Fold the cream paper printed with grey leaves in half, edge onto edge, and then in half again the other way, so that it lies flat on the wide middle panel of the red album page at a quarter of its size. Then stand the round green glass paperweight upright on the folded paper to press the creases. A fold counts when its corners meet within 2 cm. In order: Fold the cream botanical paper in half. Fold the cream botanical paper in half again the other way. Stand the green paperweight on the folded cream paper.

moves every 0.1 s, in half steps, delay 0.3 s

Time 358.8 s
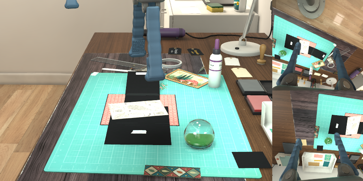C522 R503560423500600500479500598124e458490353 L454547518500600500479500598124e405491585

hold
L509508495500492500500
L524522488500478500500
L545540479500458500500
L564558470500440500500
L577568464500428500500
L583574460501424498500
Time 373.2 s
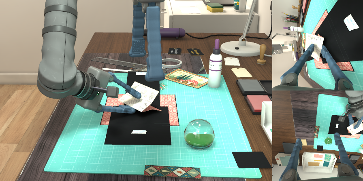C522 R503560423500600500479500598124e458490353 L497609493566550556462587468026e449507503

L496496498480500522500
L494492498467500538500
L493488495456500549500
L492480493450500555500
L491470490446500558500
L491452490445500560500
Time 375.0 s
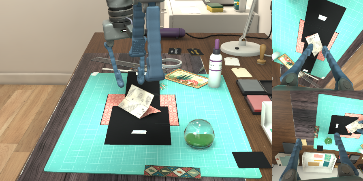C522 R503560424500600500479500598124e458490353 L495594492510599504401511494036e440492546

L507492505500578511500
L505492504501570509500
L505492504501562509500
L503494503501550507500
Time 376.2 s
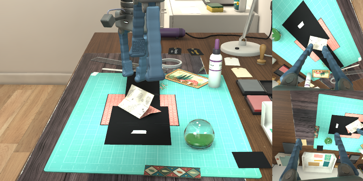C522 R503560423500600500479500598124e458490353 L497591494500600500436500577036e441490544

L479542494500512500540
L486552497500510500540
L500548504500506500533
L513534512
L521524517
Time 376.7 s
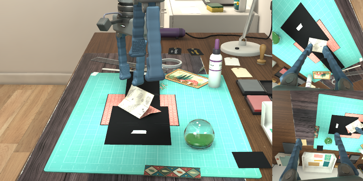C522 R503560423500600500479500598124e458490353 L495594493500600500439500579049e441492544

L523522518
L523524518
L524524516
L520528515
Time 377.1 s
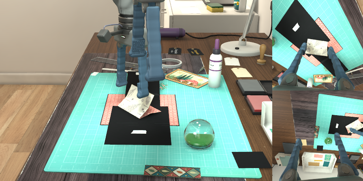C522 R503560423500600500479500598124e458490353 L496601494500600500441500581082e441496543

L516530513
L515532510
L511534509
L510536506
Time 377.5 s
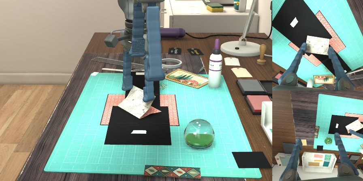C522 R503560423500600500479500598124e458490353 L500605497500600500441500581082e442500542

L507534505
L504526502
hold
hold
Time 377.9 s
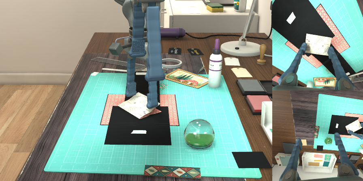C522 R503560423500600500479500598124e458490353 L502611498500600500441500581082e443505540

hold
hold
L499502502
L499508502
